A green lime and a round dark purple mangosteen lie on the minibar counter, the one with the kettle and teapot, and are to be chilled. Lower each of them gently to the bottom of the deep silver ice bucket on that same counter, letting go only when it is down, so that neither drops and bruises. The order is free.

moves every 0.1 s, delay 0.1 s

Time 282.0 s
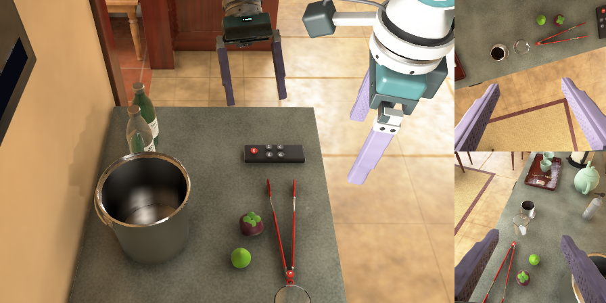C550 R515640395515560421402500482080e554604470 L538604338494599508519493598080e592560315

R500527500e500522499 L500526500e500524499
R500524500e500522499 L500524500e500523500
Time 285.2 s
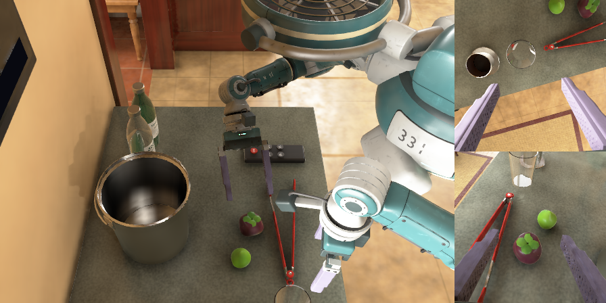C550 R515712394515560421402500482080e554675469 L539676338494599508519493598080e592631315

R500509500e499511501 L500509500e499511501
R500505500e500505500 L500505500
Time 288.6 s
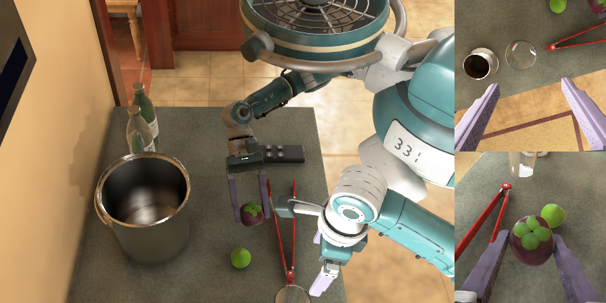C550 R516720388515561422402500481054e553682466 L539678338494599508519493598080e592634315

hold
hold
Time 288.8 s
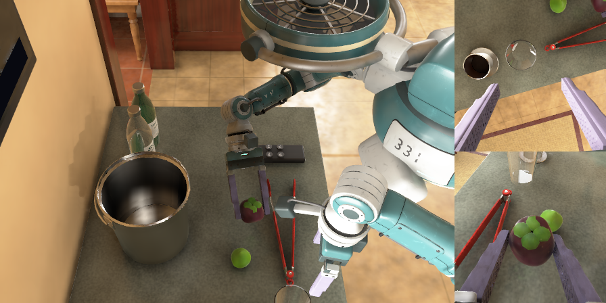C550 R516718387515560422402500481054e553681466 L539678338494599508519493598080e592634315

hold
Re502503498
Re505507493
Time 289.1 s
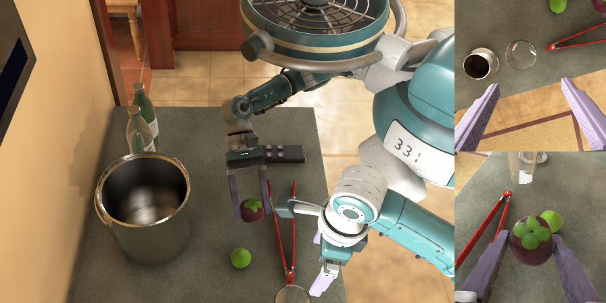C550 R516718387515560421402500481054e553682466 L539678338494599508519493598080e592634315

Re507510489
R499496500500501500500e506508491
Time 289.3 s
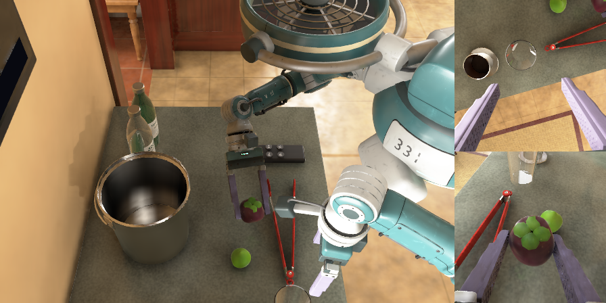C550 R516718387515560421402500481054e554684464 L539678338494599508519493598080e592634315

R497488502501502500500e503503497
R494476504501505499500e499498504
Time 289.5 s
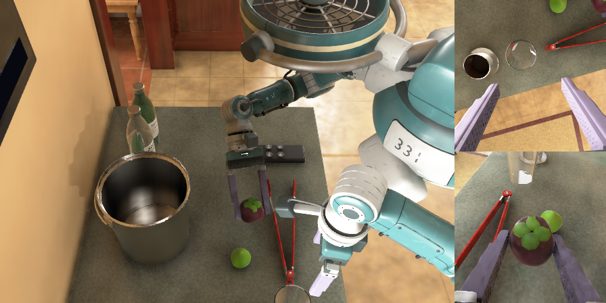C550 R516717387514560421402500482054e555685463 L539678338494599508519493598080e592634315

R489464506501509498500
R485455507500513498500
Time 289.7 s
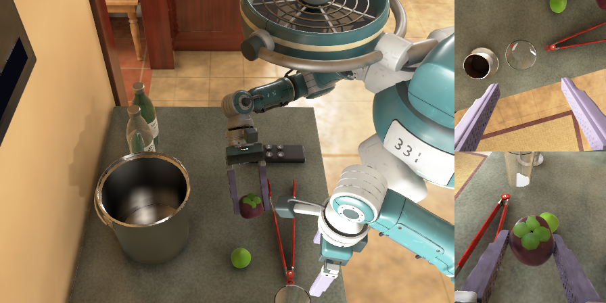C550 R514709389510561421401501489054e554683464 L539678338494599508519493598080e592634315

R481450508500516498500
R477451508501518497500
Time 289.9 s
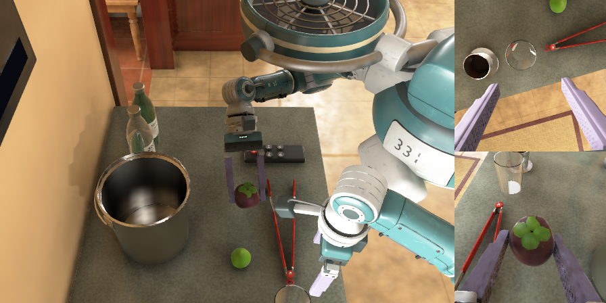C550 R510699391501561421400503500054e553681466 L539678338494599508519493598080e592634315

R473457507501519497500
R471463505501520498500
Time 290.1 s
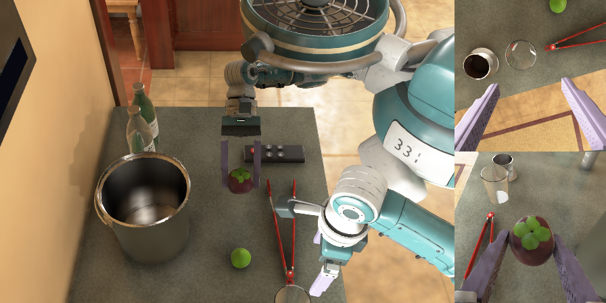C550 R506692392495562422401505510054e548679468 L539678338494599508519493598080e592634315

R471471503501520498500
R470476501501520498500
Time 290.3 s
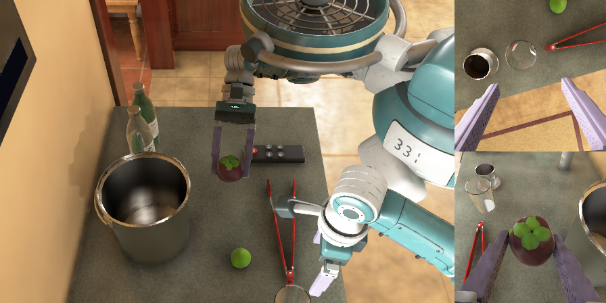C550 R499684393482564425404506528054e544676468 L539678338494599508519493598080e592634315

R469482500501520499500
R469487499501520499500
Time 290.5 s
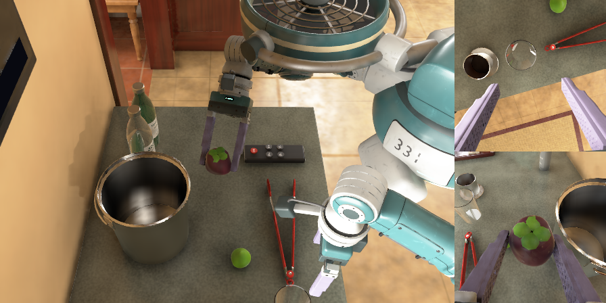C550 R492680393473565429409507541054e540674468 L538678338494599508519493598080e592634315

R470491498502519499500
R470494497502520499500
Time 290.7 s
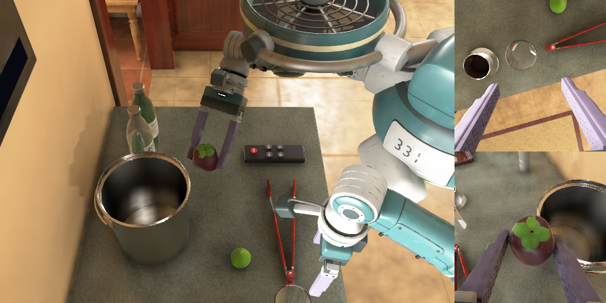C550 R487678393466565433414507550054e535671467 L539678338494599508518493598080e592634315

R470497497503520500500
R472499496503520499500
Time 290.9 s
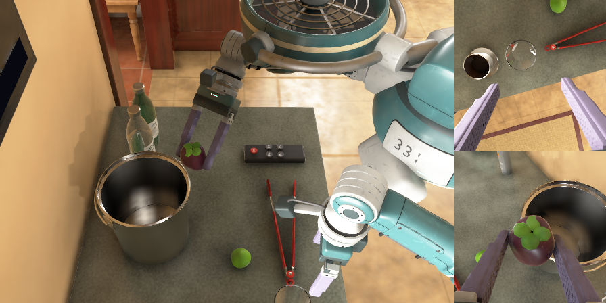C550 R481677392457567439422507562054e531667467 L539678338494599508519493598080e592634315

R473500495503519499500e477480491
R475501495503519499500
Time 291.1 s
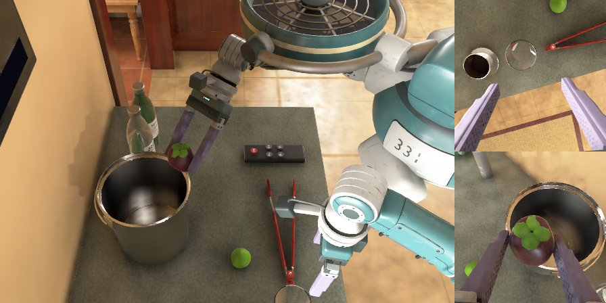C550 R475677391450569448432506573054e526663465 L539678338494599508519493598080e592634315

R477502495503518499500
R478503497504517499500
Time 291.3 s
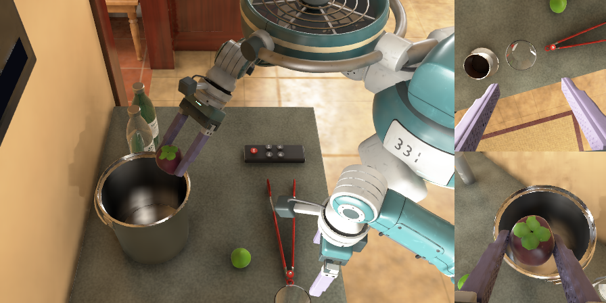C550 R470677390444571457442504581054e521657463 L539678338494599508518493598080e592634315

R480503497504515498500
R483503497503514498500
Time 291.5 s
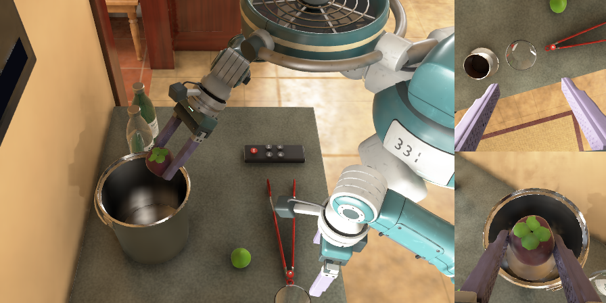C550 R466678390440572466452502588054e517655458 L539678338494599508519493598080e592634315

R488503497502511499500
R492503498502507500500
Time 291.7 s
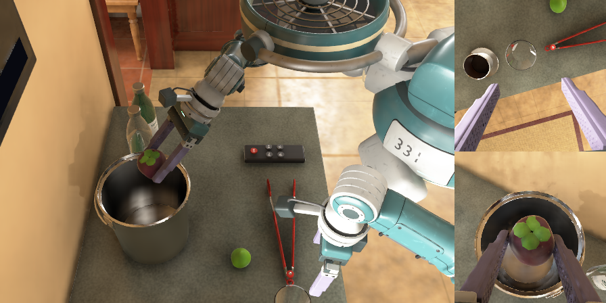C550 R462679389438574473461501592054e515657453 L538678338494599508519493598080e592634315

R496502499501504500500
hold
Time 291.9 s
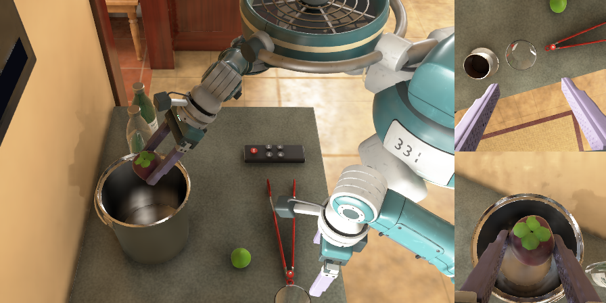C550 R461679389437574476465500594054e514658451 L539678338494599508519493598080e592634315

R500500500500500500500
hold
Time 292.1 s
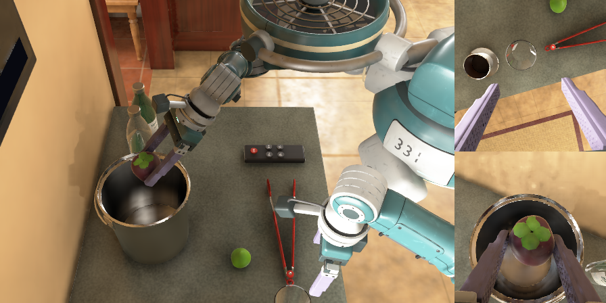C550 R461679389437574477465500594054e514658451 L539678338494599508519493598080e592634315

R499501500
R497505499501500497500
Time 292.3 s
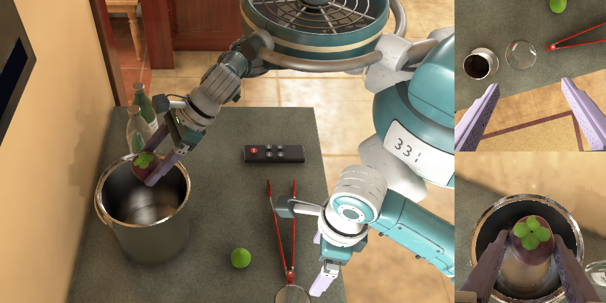C550 R461679389437574477465500594054e514658451 L539678338494599508519493598080e592634315

R494511497502500494500
R491520495503501491500
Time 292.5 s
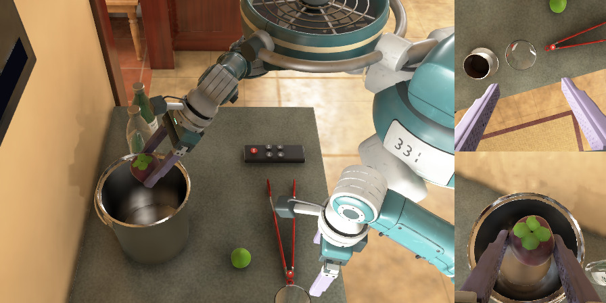C550 R459681388440577478465500594054e514658449 L539678338494599508518493598080e592634315

R489529495504501489500
R490534495504501489500
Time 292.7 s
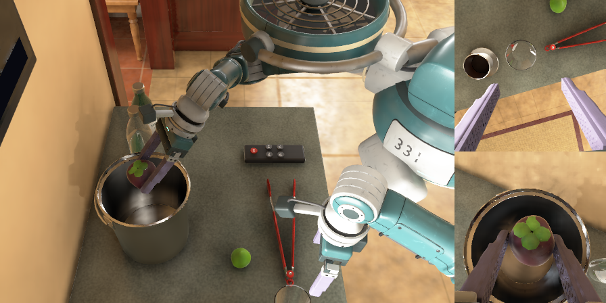C550 R457687387447582481466500594054e513660445 L539678338494599508518493598080e592634315

R491536496503501491500
R493536497502501493500
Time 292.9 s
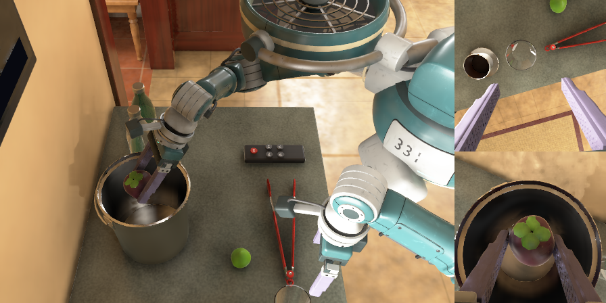C550 R455697386454587483467501594054e512661441 L539678338494599508519493598080e592634315

R494535498502500494500
R495535498502500495500
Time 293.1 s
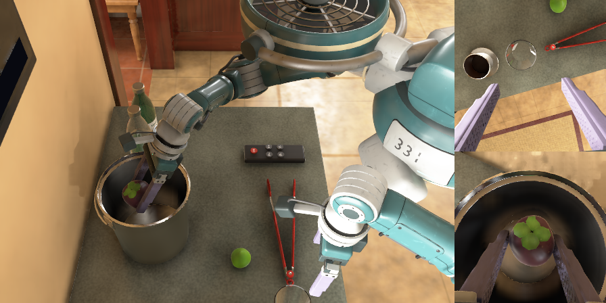C550 R454703386457589484467501594054e513663438 L539678338494599508519493598080e592634315

R495534498501501496500
R496534498501501497500
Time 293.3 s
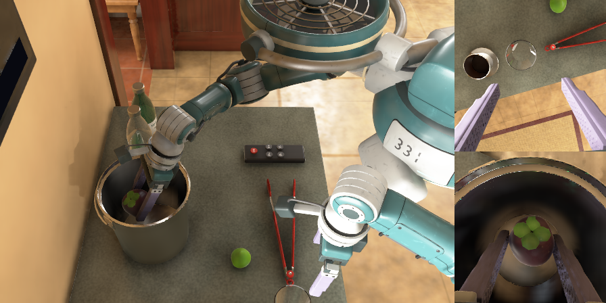C550 R453710385460590485467501595054e513665436 L539678338494599508519493598080e592634315

R497533499500501497500
R497532499500500498500
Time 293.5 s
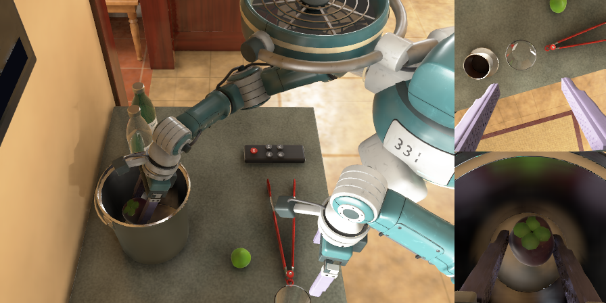C550 R452717385462591486468501595054e514666434 L539678338494599508519493598080e592634315

R497530500500500498500
R498526499500501499500
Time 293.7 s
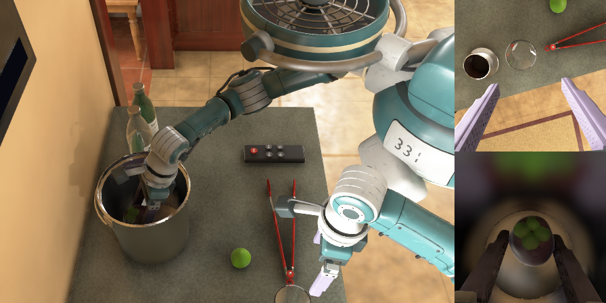C550 R452723385463592486468502595054e514668431 L539678338494599508519493598080e592634315

R498520500499501500500
R498514500
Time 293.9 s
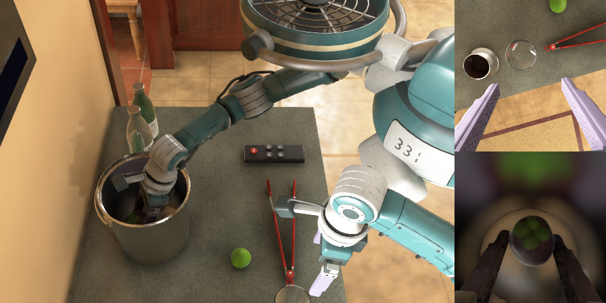C550 R451728385463592486469502595054e515669430 L539678338494599508519493598080e592634315

R499509500499500500500
R499504500
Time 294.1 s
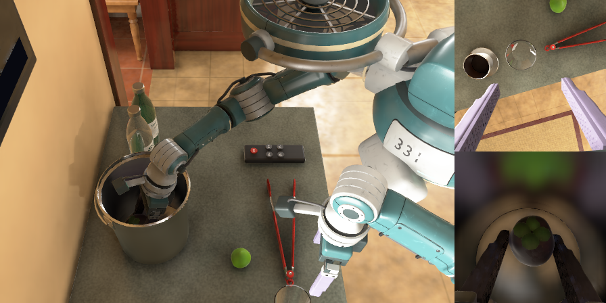C550 R451730385463592485469503595054e515669430 L539678338494599508519493598080e592634315

hold
hold
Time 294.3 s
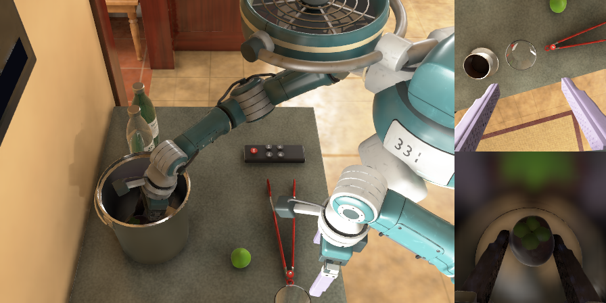C550 R451730385463592485469503595054e515669429 L539678338494599508519493598080e592634315

hold
R500500500
R500501500
R500503500
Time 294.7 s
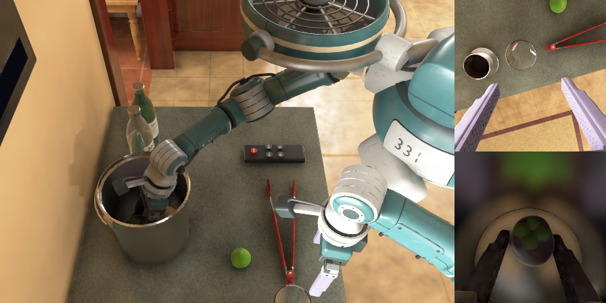C550 R451731385463592485469503595054e515670429 L539678338494599508519493598080e592634315

R500504500
R500504500
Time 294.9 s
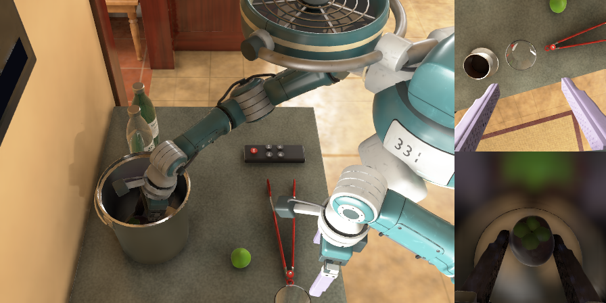C550 R451731385463592485469503595054e515670429 L539678338494599508519493598080e592634315

R500503500
R500503500
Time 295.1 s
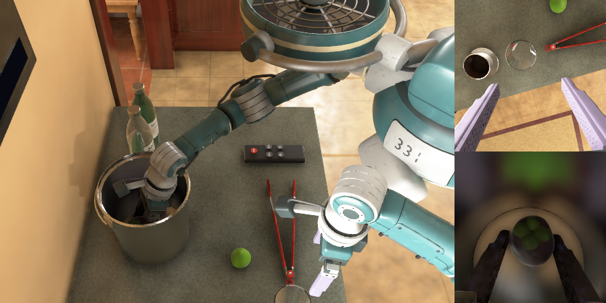C550 R451732385463592485469503595054e515670429 L539678338494599508519493598080e592634315

R500503500
R500500500
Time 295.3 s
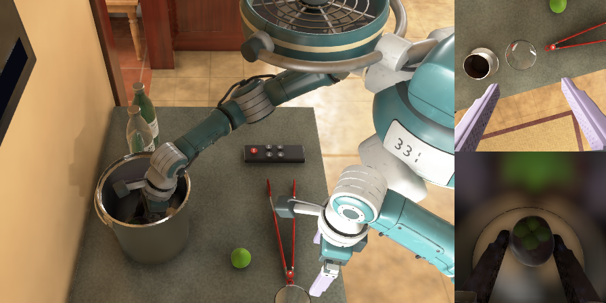C550 R451732385463592485469503595054e515670429 L538678338494599508519493598080e592634315

hold
hold
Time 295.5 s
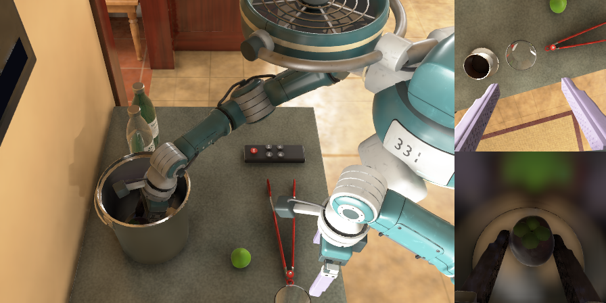C550 R451732385463592485469503595054e515670429 L539678338494599508519493598080e592634315

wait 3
R500500500500500500514
R500500500500500500512
hold
hold
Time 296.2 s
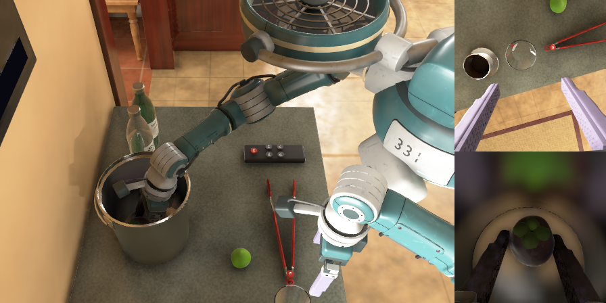C550 R451732385463592485469503595054e515670429 L539678338494599508519493598080e592634315

hold
hold
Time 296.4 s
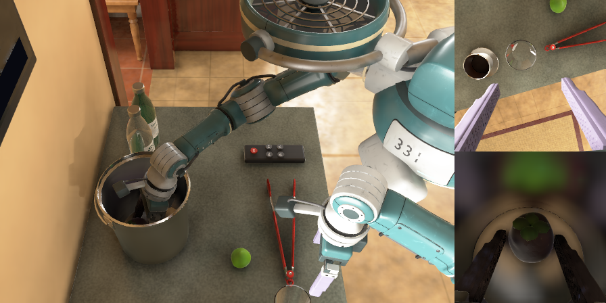C550 R451732385463592485469503595066e515670429 L539678338494599508519493598080e592634315

hold
hold
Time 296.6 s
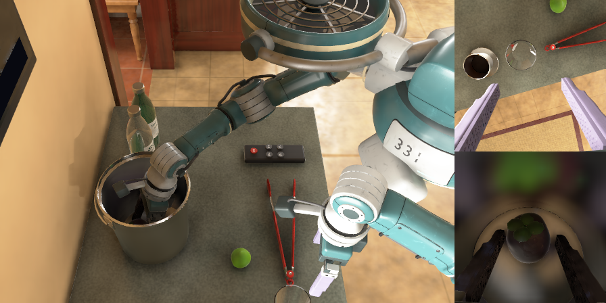C550 R451732385463592485469503595066e515670429 L539678338494599508519493598080e592634315

R501494500
R502486500
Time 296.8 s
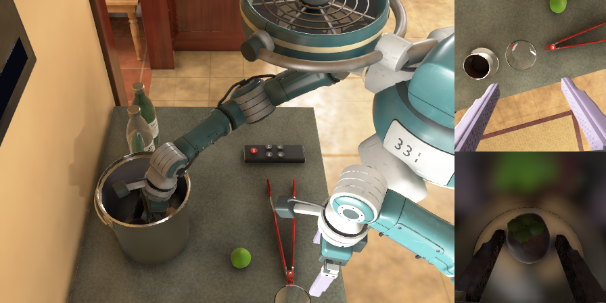C550 R451732385463592485469503595066e515670429 L539678338494599508519493598080e592634315

R502476501501500500500
R503469501501500501500
